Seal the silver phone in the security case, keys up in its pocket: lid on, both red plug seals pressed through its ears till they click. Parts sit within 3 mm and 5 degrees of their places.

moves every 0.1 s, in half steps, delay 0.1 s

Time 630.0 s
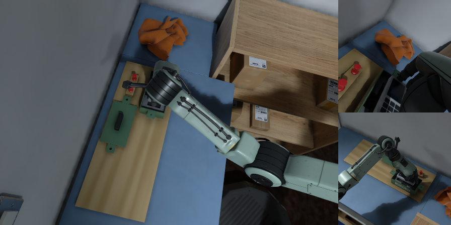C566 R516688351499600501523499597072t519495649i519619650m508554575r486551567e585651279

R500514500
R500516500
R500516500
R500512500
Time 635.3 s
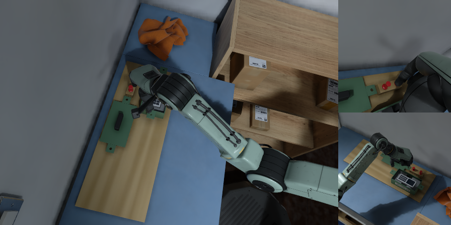C566 R501681339500600500450500587056t520504649i520606650m508552590r487548580e588656276

R468498474498464501500t500504500i500496500
R470498472498464501500t500504500i500496500
R471500474498464501500t500504500i500496500
R471502474498466501500t500504500i500495500
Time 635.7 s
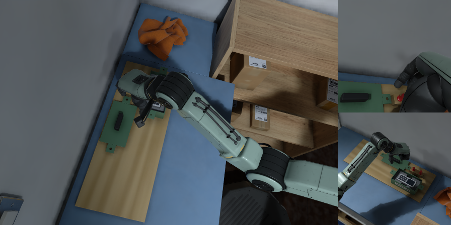C566 R493680333500600500428500569049t520508649i520601650m508552590r487548580e588655276

R472500476500468503500t500504500i500496500
R473502477498468501500t500504500i500495500
R476504481500470500500t500504500
R479510481500472500500t500504500i500495500
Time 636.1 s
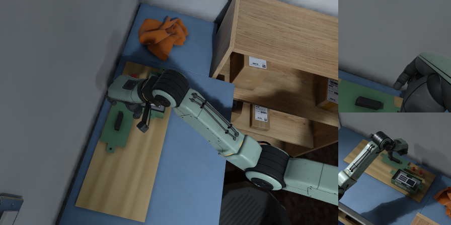C566 R487681328500600500413500549042t520513649i520595650m508552590r487548580e586653277

R480516483498472501500t500504500
R483520487498474501500t500506500i500495500
R492524493498476501500t500504500
R499524498498480501500t500505500i500495500
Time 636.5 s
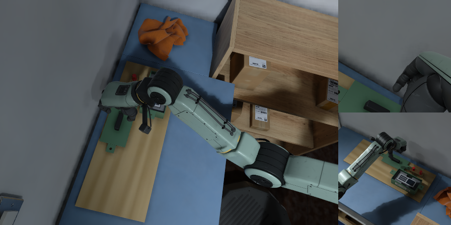C566 R483685324501600499405501530034t520518649i520590650m508552590r487548580e585651278

R501522502498488501500t500504500i500496500
R500520500t500506500i500496500
R502518499i500496500
R500516500t500505500i500496500
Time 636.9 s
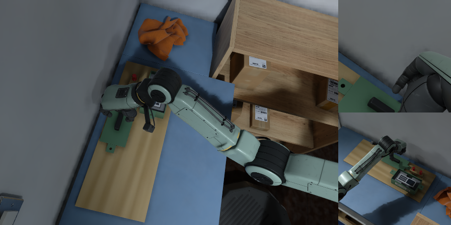C566 R483690324500600499403501523026t520524649i520586650m508552590r487548580e585651280

R500510500t500505500
R500508500t500503500i500498500
Rt500507499i500493499m500500498r500500498
R500504500t500501500i499500500m500501500r500500501
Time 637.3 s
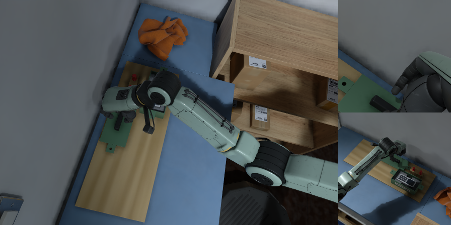C566 R483692324500600499403500523020t520529649i520583650m508552590r487548580e586652279

Rr500500501
Ri500503500m500500501r500500501
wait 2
R500502500t500501500
R499506498
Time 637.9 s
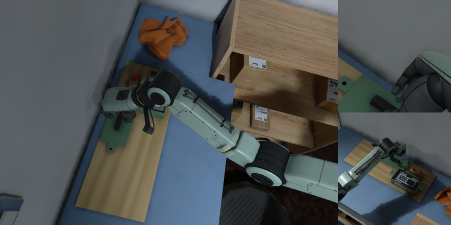C566 R483692324500600499403500523019t520530649i520582650m508552589r487548580e586652279

R500510500t500504499i500499500
R500514500t500508498i500495499m500500497r500500497
R502518499t500501500i500499501m500500501r501500500
R502518499t500501500i500499500m500500501r501500500
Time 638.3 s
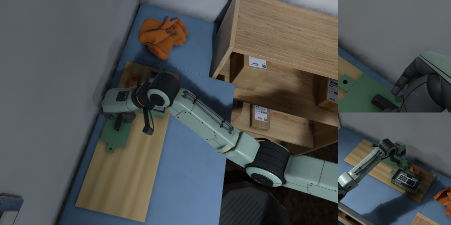C566 R483695324500600499403501523014t520533648i521581649m508552589r487548579e586652279

R502518499t500496501i500502501r500500502
R499516498t500498500i500499500
R499512498
R502506499
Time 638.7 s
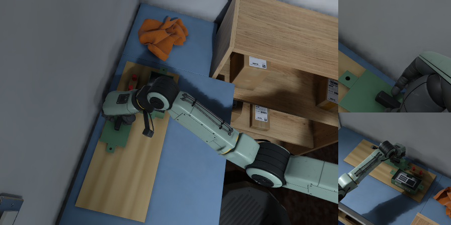C566 R483698324500600499403500523015t519532648i521581650m508552590r487548580e587653279

hold
hold
R500500500
hold
